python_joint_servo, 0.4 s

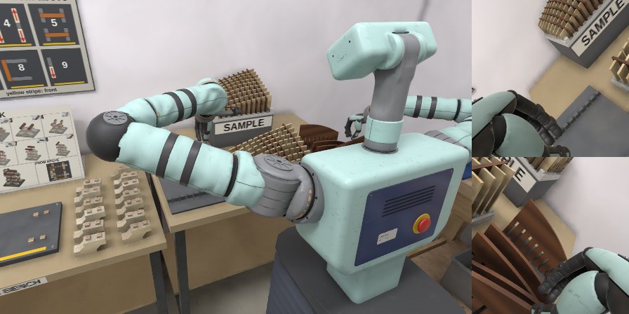R joints 17 98 -9 127 83 -67 72, 447 -363 138, 4 0 -100, 100 -3 4, 12, tips 13 27 104, 18 52 106, 3 51 105. L joints 97 90 -74 130 98 -84 93, 461 241 221, 1 0 -100, -100 0 -1, 12, tips 13 -27 105, 18 -51 105, 3 -52 105. Torso joints 231. Base. Camera -317 493 658, 77 -36 -52, -40 -91 4
right.servo_j([0.289, 1.714, -0.160, 2.224, 1.446, -1.165, 1.256])
right.gripper.move(0.012)
right.move_thumb(0.013, 0.027, 0.104)
right.move_index(0.018, 0.052, 0.106)
right.move_middle(0.003, 0.051, 0.105)
left.servo_j([1.700, 1.569, -1.285, 2.277, 1.718, -1.470, 1.623])
left.gripper.move(0.012)
left.move_thumb(0.013, -0.027, 0.105)
left.move_index(0.018, -0.051, 0.105)
left.move_middle(0.003, -0.052, 0.105)
torso.move(0.231)
base.move(0.000, 0.000, 0.000)

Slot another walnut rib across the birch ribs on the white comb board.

right.servo_j([0.267, 1.730, -0.151, 2.221, 1.441, -1.153, 1.265])
right.gripper.move(0.013)
right.move_thumb(0.013, 0.026, 0.104)
right.move_index(0.018, 0.051, 0.106)
